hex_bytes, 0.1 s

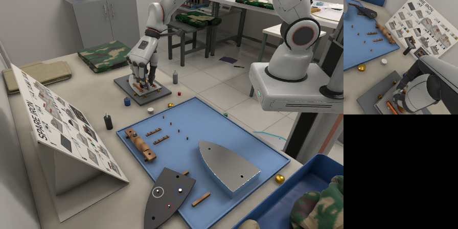R -115 494 859, 0 100 0, -56 0 -83, 1, tips 21 51 177, 23 82 178, 9 64 89, -14 61 79, -31 59 72. Base. Camera 551, -1 61 79, 100 2 0

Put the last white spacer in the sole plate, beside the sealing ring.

800800800800800800FFF7E67C081A7F383381A800800800800800800800800800800800800
